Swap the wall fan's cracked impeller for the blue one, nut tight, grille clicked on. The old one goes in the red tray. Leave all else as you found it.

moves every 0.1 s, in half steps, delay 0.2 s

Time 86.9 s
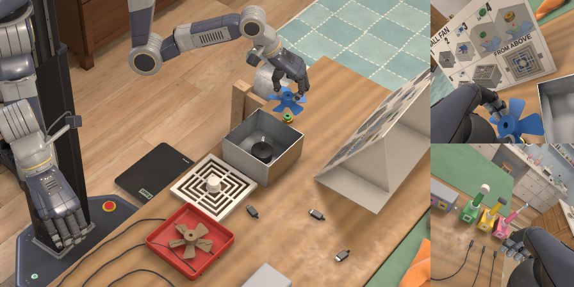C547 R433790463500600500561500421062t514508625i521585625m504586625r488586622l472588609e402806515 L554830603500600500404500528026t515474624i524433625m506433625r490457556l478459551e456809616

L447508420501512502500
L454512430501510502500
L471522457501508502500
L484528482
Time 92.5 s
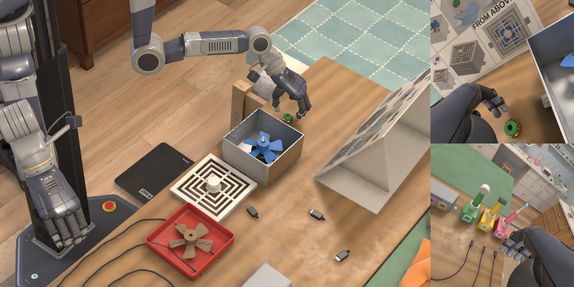C547 R433790463500600500562500421062t514508625i521585625m504586625r488586622l472588609e401806515 L559857615500600500408500540044t515483624i524424625m506425625r490460566l479461559e457809616

Lt500494499i499503499m500503499r500500499
Lt500498500i500501500m500501500r499500500
L495500497t501494499i500503500m500503499r500500499
Lt500498501m500503501r500499500
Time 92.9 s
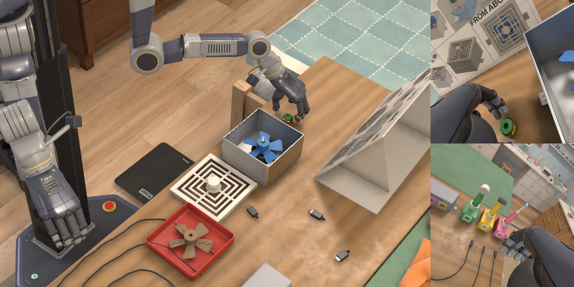C547 R433790463500600500562500421062t514508625i521585625m504586625r488586622l472588609e401806515 L559860615500600500408501539038t515480624i523427625m506428625r490460566l479461559e456809616

Lt500497501i500504501m500504501
Lt500498501m500504501
Lt500495500i500504500m500506500
Lt500495500i500507500m500506500
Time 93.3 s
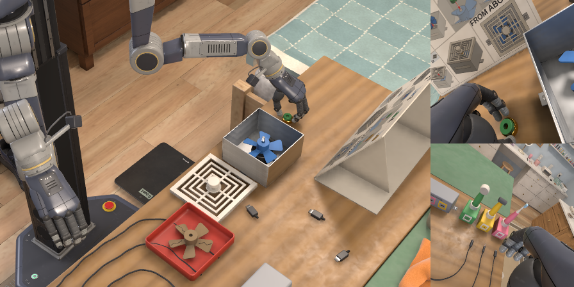C547 R433790463500600500562500421062t514508625i521585625m504586625r488586622l472588609e401806515 L559859615501600500408501539030t515476624i523431625m506432626r490459566l479461559e456809616

Lt500495500m500501500
Lt500498500i500506500
Lt500497499i500503499m500503499
Lt500492498i499505498m500506498r500500499l500500499
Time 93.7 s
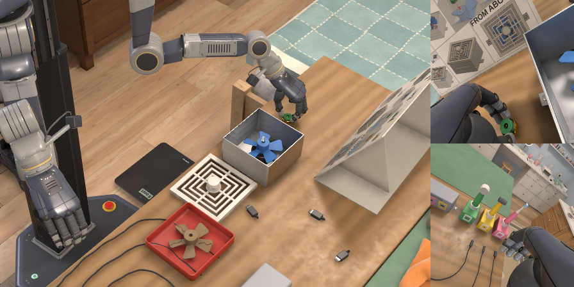C547 R433790463500600500562500421062t514508625i521585625m504586625r488586622l472588609e401806515 L559859615501600500408501539020t515471625i524437626m506437626r490459566l479461559e456809616

Lt501488497i499506498m500507498r500500497l501500497
Lt501487496i499506498
L495500497r500500497l501499497
Lt501489497r500500497
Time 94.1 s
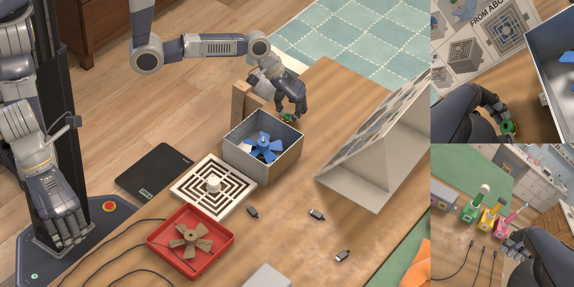C547 R433790463500600500561500421062t514508625i521585625m504586625r488586622l472588609e401806515 L559859615501600500408501539017t515470625i524438626m506438625r490459565l479461558e456809616

L495500497i499507498m499507497l500500498
Lr500500497l500500498
L495498497
L494494500t502489497m500506498r500499497l500499498
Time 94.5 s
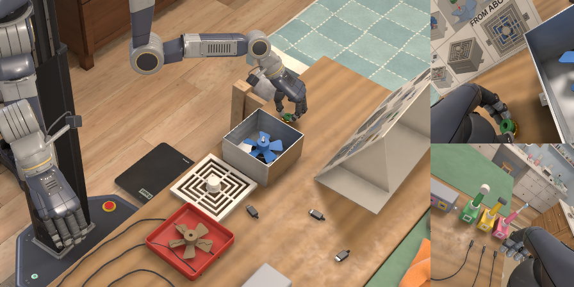C547 R433790463500600500562500421062t514508625i521585625m504586625r488586622l472588609e401806515 L559859615500600500408501539017t515469624i524438626m506438626r490459561l479460555e456809616

L494490500
L495486497
L495484497m500505498r499499498l500499499
L495486497
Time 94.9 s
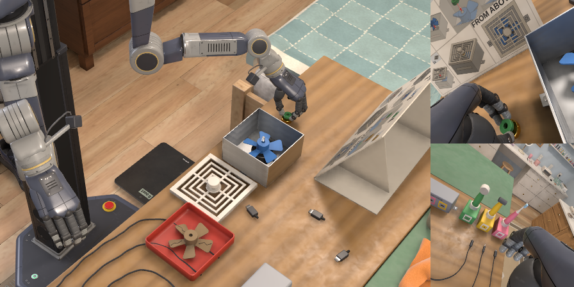C547 R433790463500600500562500421062t514508625i521585625m504586625r488586622l472588609e401806515 L559858615501600500408501539016t516470624i524438625m506439625r490459558l479459552e456809616

L495492497
hold
hold
L496502499
